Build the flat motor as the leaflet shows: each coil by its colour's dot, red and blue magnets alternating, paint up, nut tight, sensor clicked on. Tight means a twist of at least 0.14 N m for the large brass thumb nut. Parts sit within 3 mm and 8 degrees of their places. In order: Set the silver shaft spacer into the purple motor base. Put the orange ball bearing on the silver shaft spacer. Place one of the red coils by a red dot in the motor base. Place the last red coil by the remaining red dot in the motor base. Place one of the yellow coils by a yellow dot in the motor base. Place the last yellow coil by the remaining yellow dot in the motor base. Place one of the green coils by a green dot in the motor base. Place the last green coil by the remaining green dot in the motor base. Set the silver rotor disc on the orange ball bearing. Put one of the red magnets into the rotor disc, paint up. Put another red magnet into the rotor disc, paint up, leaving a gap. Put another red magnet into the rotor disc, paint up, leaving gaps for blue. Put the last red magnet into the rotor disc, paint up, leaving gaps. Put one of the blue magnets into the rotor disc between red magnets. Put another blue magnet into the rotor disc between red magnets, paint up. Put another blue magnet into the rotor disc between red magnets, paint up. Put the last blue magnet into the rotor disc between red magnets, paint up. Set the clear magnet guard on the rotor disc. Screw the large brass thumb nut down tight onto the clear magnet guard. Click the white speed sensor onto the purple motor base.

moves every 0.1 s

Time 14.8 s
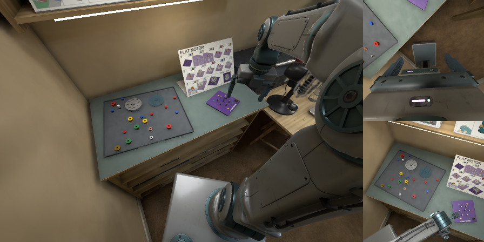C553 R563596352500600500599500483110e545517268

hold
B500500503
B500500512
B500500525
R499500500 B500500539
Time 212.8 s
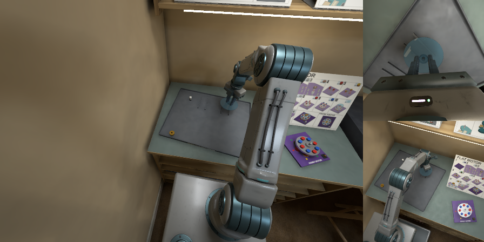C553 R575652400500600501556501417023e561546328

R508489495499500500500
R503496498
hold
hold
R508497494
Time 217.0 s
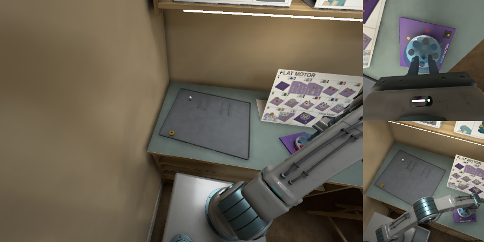C553 R663651333501600500548500412023e600543295

R500512500
R500512500
R500508500
hold
hold
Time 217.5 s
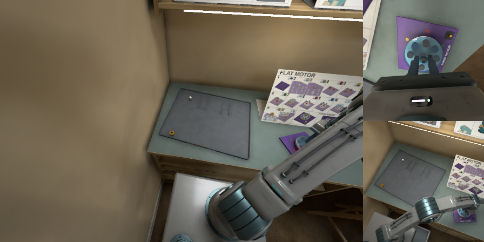C553 R663656333501600500548500412023e602545296

hold
R500501501500500500514
R500501501500500500513
hold
hold
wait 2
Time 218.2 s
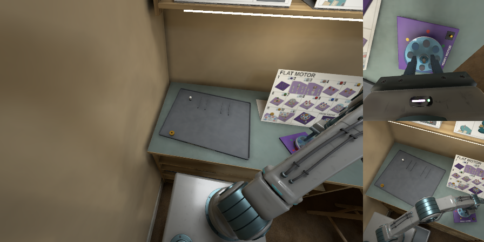C553 R663656333501600500548500412036e602545297

R499490500
R499481499500500500510
R499474499500499500500
R497475500500498500500
R483479503500496500500
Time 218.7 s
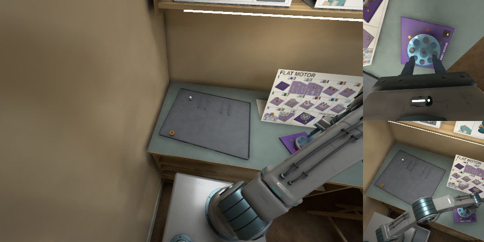C553 R662647333501600500549500413046e598541294

R465486505500495500500
R448492507500494500500
R440496508500494500500
R436499508500493501500
R436499507499491501500
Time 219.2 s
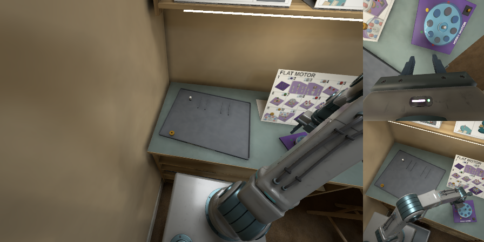C553 R637643336501600501558500419046e583530291

R435500507499489500500e471484490
R434500508500489500500e471485490
R435501507500489501500
R436501508500488501500
R436501510500488501500
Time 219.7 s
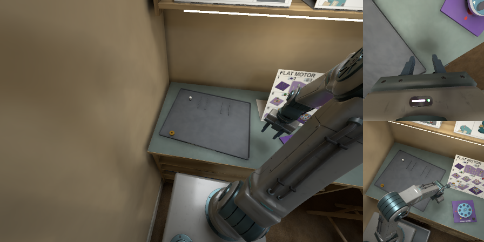C553 R603643340501600500573500432046e567523287

R436500510500487500500
R436500509500487500500
R436499508500488501500
R436499506500488501500
R436500506500488501500
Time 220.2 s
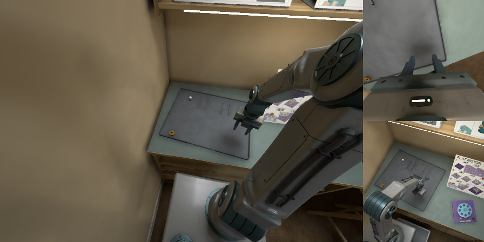C553 R573643344501600500585500448046e556520285

R435500506500488500500
R435499508500488500500
R435500508500489501500
R435501509500490501500
R436501509500491501500
